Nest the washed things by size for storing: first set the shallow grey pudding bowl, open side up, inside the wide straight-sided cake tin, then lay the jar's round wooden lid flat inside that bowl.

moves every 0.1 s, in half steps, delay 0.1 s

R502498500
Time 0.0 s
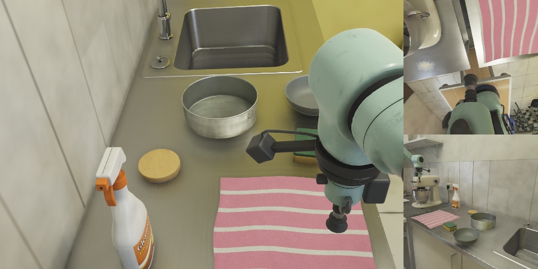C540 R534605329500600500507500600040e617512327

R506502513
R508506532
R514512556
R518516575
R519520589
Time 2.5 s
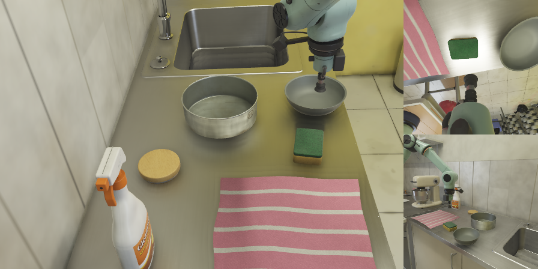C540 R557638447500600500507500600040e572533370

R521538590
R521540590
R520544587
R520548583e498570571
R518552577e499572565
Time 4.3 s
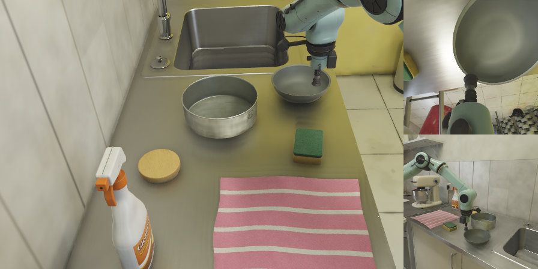C540 R565661485500600500507500600040e571564405

R500498500
R495498513
R488502530
R481512547
R475522556500500502460
R478540551
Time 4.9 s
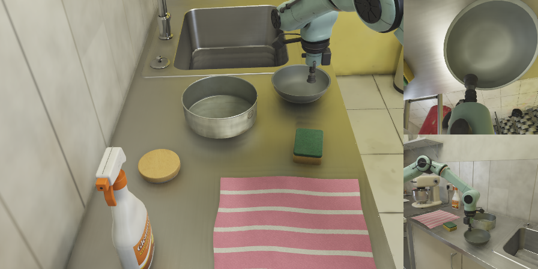C540 R562663492500600500507500600040e570571409

R485554536
R493552517
R499542504
R502528498
R502516498
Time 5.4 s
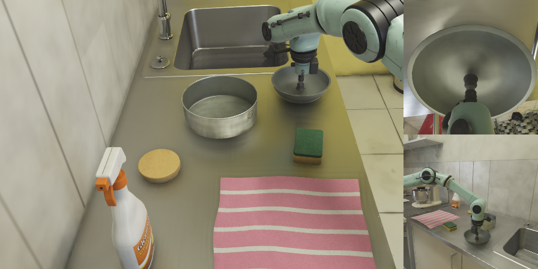C540 R558675500500600499507501600000e570588416

R500506498
R500502498
R500488498
R500470498
R498444498
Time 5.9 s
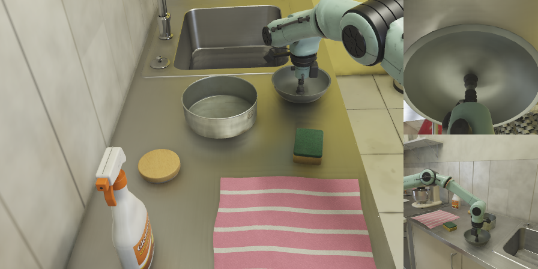C540 R558677500500600500507500600000e570589416

R495426495
R482420490
R466424487
R460448484
R462474484
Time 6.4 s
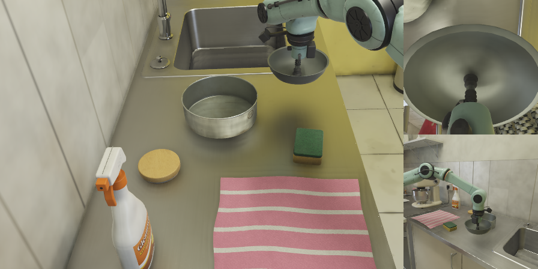C540 R553659499500600500507500600000e570578412

R476490489
hold
hold
hold
hold
R483496493
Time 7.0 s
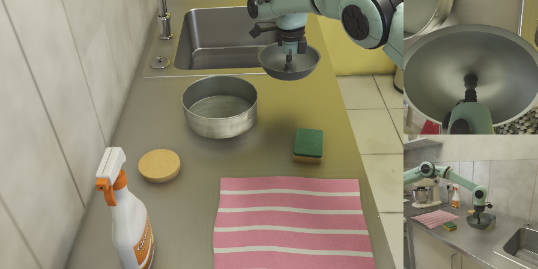C540 R548656497500600500507500600000e567577410

R462496484
R440498476
R426498471
R415498465
R411496464e452520474
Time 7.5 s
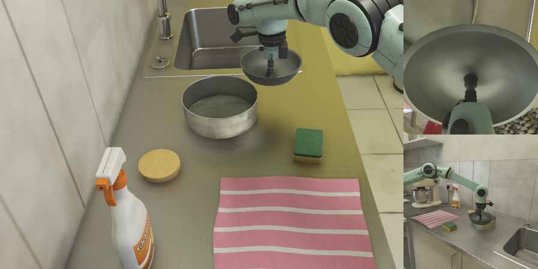C540 R533656492500600500507500600000e562578407

R409500464e452528476
R407504465e459532480
R411512466
R417526467
R440548476
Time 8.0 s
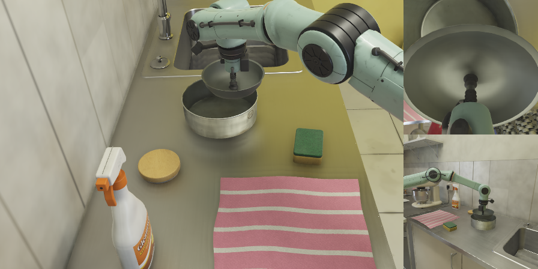C540 R508658482500600500507500600000e550586401

R466566485
R485564493
R498552498
R502534500
R502520498500500500530
